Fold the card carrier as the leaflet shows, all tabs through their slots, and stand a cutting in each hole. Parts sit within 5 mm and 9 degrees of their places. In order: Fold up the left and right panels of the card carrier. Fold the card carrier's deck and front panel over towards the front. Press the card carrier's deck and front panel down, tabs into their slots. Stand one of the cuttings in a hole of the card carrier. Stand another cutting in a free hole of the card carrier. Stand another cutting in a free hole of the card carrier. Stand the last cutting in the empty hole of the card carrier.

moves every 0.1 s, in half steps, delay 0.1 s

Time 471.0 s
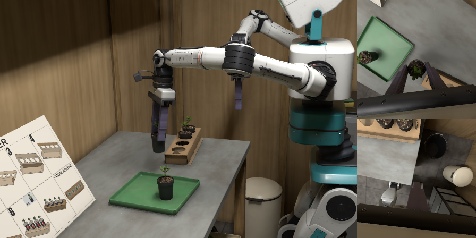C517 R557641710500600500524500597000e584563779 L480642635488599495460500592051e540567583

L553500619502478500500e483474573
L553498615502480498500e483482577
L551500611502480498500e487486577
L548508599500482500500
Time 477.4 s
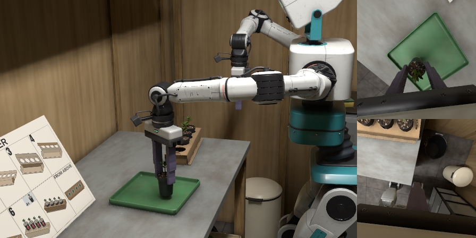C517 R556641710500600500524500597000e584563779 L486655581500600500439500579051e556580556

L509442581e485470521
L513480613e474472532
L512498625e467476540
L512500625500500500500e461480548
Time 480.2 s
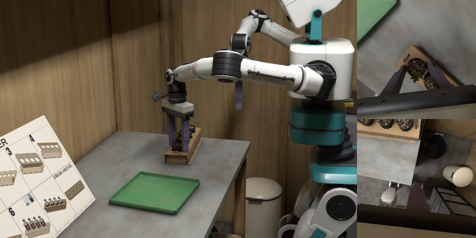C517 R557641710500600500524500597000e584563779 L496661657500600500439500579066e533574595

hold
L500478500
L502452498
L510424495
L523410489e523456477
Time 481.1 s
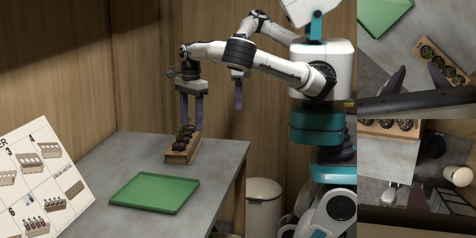C517 R557641710500600500524500597000e584563779 L511639651499600500439499579066e541563585

L578478473
L551484481
L525492491
hold
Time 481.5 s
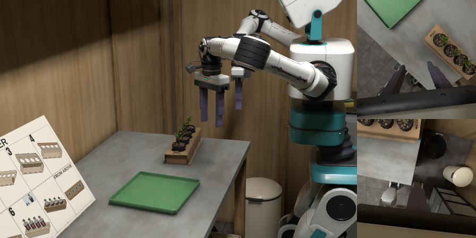C517 R557641710500600500524500597000e584563779 L526634645499600500439499579066e548561574

hold
hold
R500500500500500500540
R500500500500500500540
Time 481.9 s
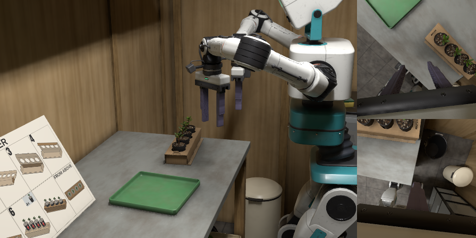C517 R557641710500600500524500597000e584563779 L526634645500600500439500579066e548561574

R500500500500500500540
R500500500500500500540
R500500500500500500534
hold
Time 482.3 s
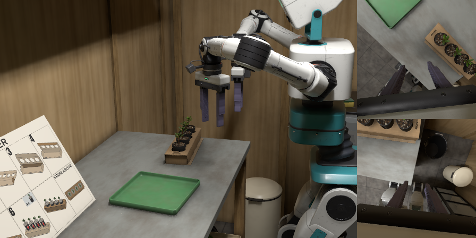C517 R557641710500600500524500597061e584563779 L526634645500600500439500579066e548561574

hold
hold
hold
hold
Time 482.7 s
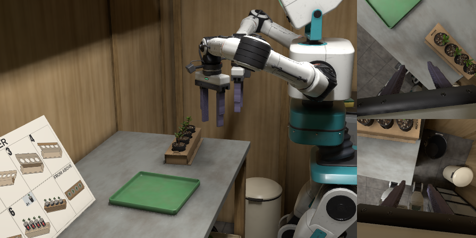C517 R557641710500600500524500597066e584563779 L526634645500600500439500579066e548561574

hold
hold
hold
hold
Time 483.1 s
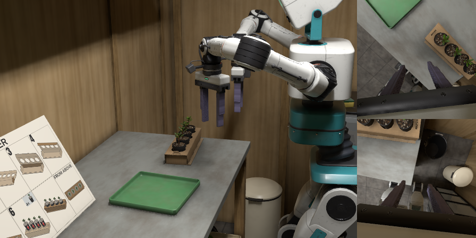C517 R557641710500600500524500597066e584563779 L526634645500600500439500579066e548561574

done
